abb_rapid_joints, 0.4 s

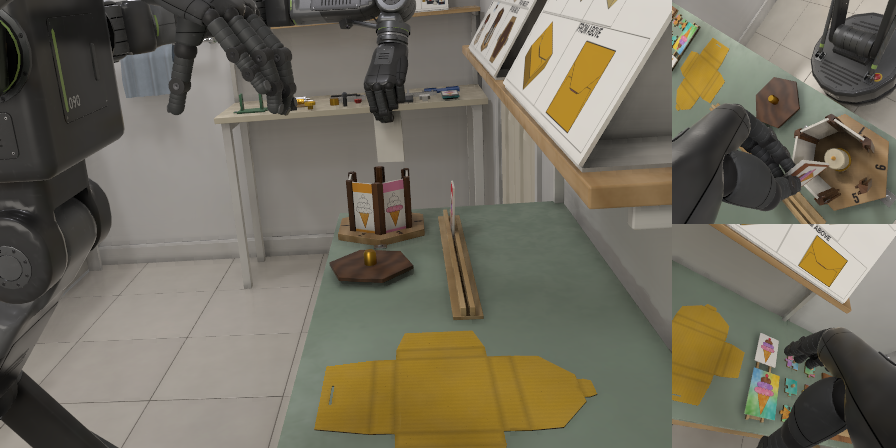R joints 81 77 -47 132 -104 102 -118, 360 -331 1163, 0 0 -100, 97 -26 0, 96, tips 15 -12 123, 21 106 124, 4 106 125, -13 107 122, -28 104 102. L joints 93 54 -94 66 116 -92 -98, 491 382 1006, 8 21 -97, 34 91 23, 0, tips 14 -34 125, 19 -48 120, 4 -47 118, -9 -38 59, -21 -38 54. Torso joints 337. Camera 522 -1020 1259, -10 95 -31, 99 7 -9
T_ROB_R: MoveAbsJ [81.4,77.4,-46.6,132.2,-103.6,101.7,-117.9], vmax, fine, tool0;
T_ROB_R: g_MoveTo 96.0;
T_ROB_R: Set_thumb [15.0,-12.0,123.1];
T_ROB_R: Set_index [21.1,105.7,124.2];
T_ROB_R: Set_middle [3.9,106.3,125.3];
T_ROB_R: Set_ring [-12.5,106.7,121.6];
T_ROB_R: Set_little [-28.2,104.4,102.2];
T_ROB_L: MoveAbsJ [93.1,53.6,-93.6,66.0,115.5,-92.3,-98.2], vmax, fine, tool0;
T_ROB_L: g_MoveTo 0.0;
T_ROB_L: Set_thumb [14.2,-34.1,125.4];
T_ROB_L: Set_index [19.0,-47.7,120.4];
T_ROB_L: Set_middle [3.7,-46.6,117.8];
T_ROB_L: Set_ring [-9.5,-37.9,59.3];
T_ROB_L: Set_little [-21.0,-37.5,54.4];
Set_torso [337.4];

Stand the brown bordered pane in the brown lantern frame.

T_ROB_L: MoveAbsJ [92.4,51.6,-93.1,56.4,113.0,-100.0,-116.6], vmax, fine, tool0;
T_ROB_L: g_MoveTo 0.1;
T_ROB_L: Set_thumb [15.6,-51.3,119.8];
T_ROB_L: Set_index [19.6,-40.5,116.7];
T_ROB_L: Set_middle [5.0,-42.9,115.6];
T_ROB_L: Set_ring [-9.7,-38.0,59.2];
T_ROB_L: Set_little [-20.6,-37.7,55.1];
